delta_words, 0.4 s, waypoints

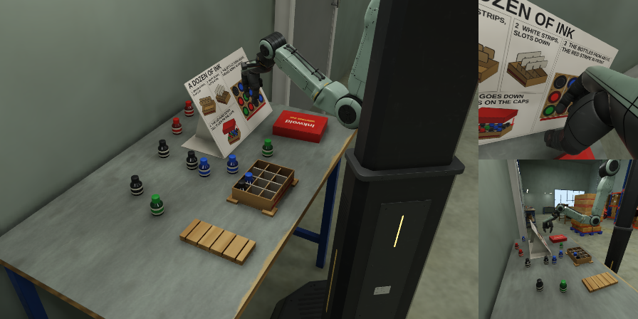R 37 671 1411, 0 100 0, -39 0 92, 20, tips 19 29 148, 20 84 150, 8 52 89, -14 48 80. Base. Camera 842, -1 56 83, 100 1 0

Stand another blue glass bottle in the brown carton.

R left 41 down 44 near 146 cw 4t500500500i499500500m500500500r500500499 B500500500
